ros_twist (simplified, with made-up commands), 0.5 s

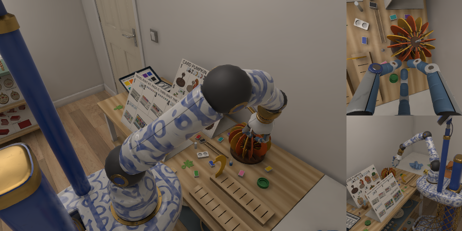R 582 -40 180, 24 31 -92, 79 -61 1, 15, tips 0 -15 147, 13 8 146, -13 8 147. Base. Camera -58 -426 821, 44 67 -60, 80 -59 -6

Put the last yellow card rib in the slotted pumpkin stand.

twist: {linear: {x: -0.038, y: 0.009, z: 0.007}, angular: {x: 0.11, y: -0.03, z: 0.67}}
gripper: {position: 0.014}
thumb: {thumb_x: 0.000, thumb_y: 0.000, thumb_z: 0.000}
index: {index_x: 0.000, index_y: 0.000, index_z: 0.000}
middle: {middle_x: 0.000, middle_y: 0.000, middle_z: 0.000}
cmd_vel: {linear: {x: 0.000, y: 0.000}, angular: {z: 0.000}}
